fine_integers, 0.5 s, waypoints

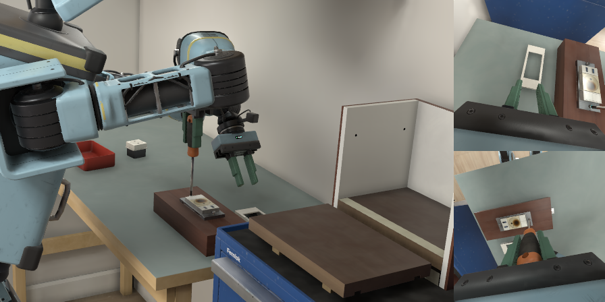R 407 59 204, 1 0 -100, -21 98 0, 33. L 559 78 86, 12 -63 -77, -98 -18 0, 30. Base. Camera -88 -1563 728, 32 90 -31, 95 -32 5
40747,5914,20382,-3377,31096,-50,3276,55893,7840,8566,20007,-16648,7279,2992,0,0,0

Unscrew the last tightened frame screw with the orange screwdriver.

40883,5769,20091,-12486,28836,42,0,55928,7864,8571,20007,-16646,7279,2992,-2,-2,-1
